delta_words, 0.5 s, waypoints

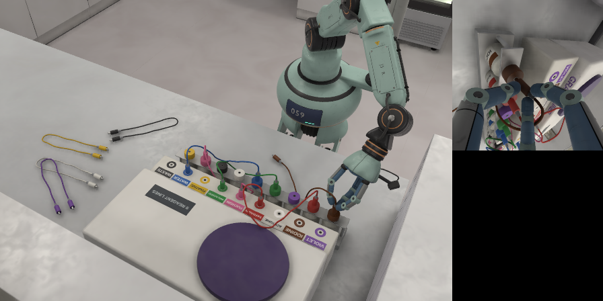R 296 886 711, -49 77 -41, -58 -64 -50, 15, tips 0 -20 147, 11 7 146, -11 7 146. Base. Camera 1027, 1 70 71, 100 -1 0

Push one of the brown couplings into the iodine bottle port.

R right 0 close 15t500500500i488494493m513494493 B500500500
